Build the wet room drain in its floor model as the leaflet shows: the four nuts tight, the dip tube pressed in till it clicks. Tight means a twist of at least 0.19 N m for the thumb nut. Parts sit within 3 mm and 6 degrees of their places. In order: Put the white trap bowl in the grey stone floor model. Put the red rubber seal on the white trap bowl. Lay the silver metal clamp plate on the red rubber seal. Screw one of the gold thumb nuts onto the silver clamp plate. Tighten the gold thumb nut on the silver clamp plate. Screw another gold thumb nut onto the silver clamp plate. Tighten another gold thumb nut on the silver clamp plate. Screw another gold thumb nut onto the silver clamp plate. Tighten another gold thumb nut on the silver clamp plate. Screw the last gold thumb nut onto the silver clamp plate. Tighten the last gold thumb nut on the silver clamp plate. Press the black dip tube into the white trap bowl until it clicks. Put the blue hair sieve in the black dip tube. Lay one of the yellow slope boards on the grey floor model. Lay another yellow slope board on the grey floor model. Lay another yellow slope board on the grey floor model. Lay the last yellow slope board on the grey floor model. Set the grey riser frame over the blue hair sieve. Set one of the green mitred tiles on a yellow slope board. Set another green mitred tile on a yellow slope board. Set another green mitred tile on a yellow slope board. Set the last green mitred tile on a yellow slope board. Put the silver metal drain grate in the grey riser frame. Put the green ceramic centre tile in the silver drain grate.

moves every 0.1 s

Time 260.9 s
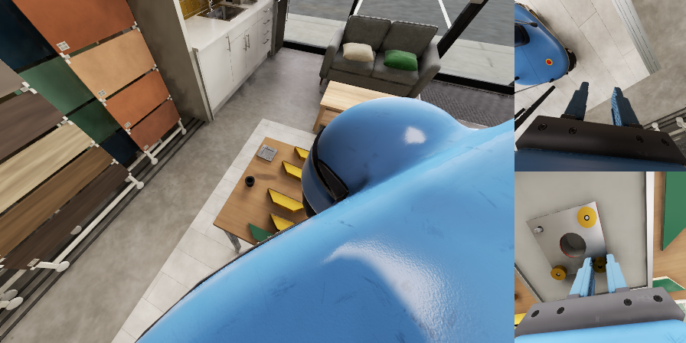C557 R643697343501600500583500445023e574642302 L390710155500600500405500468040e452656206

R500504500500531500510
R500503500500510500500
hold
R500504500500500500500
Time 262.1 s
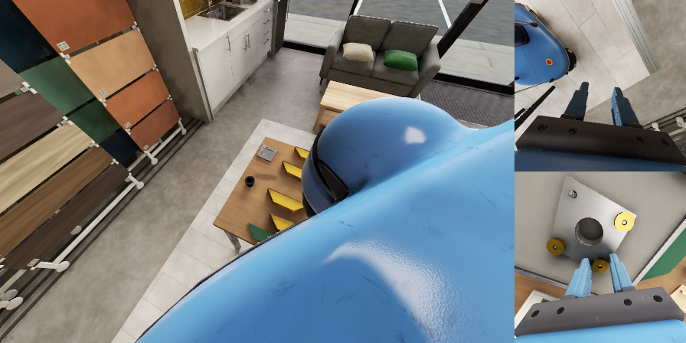C557 R643697343501600501598499519033e574642302 L390710155500600500405500468040e452656206

R500504500500447500500
R500504500500447500500
R500504500500447500500
R500504500499447500500
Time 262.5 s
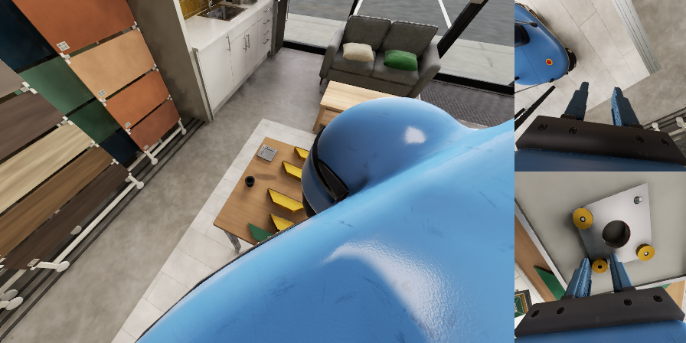C557 R642697343500600501544499590033e574642302 L390710155500600500405500468040e452656206

R500503500499446500500
R500503500500446500500
R500504500500447500500
R500504500500447500500
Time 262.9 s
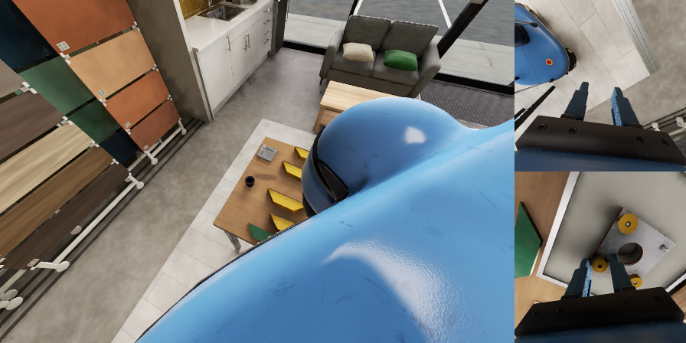C557 R642697343500600500473500596033e574642302 L390710155500600500405500468040e452656206

R500504500500447500500
R500504500500447500500
R500504500500447500500
R500504500500447500500
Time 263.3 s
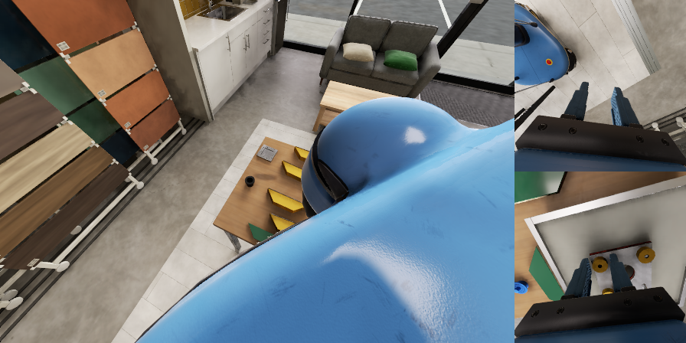C557 R642697343500600500407500537033e574642302 L390710155500600500405500468040e452656206

R500503500500447500500
R500503499500446499500
R500504499500446499500
R500504500499447500500
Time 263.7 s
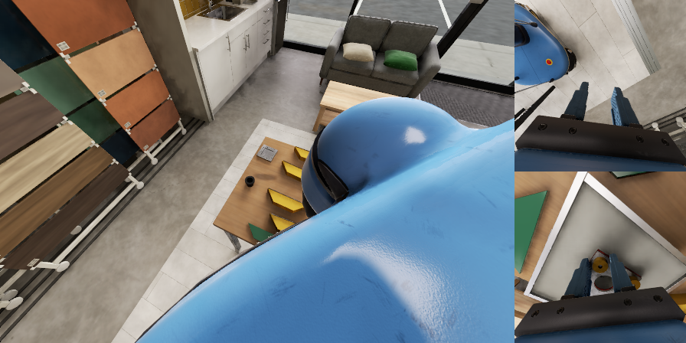C557 R642697343500600500410500456033e574642301 L390710155500600500405500468040e452656206

R500504500499447500500
R500504500500447500500
R500504500500447500500
R500503500500447500500
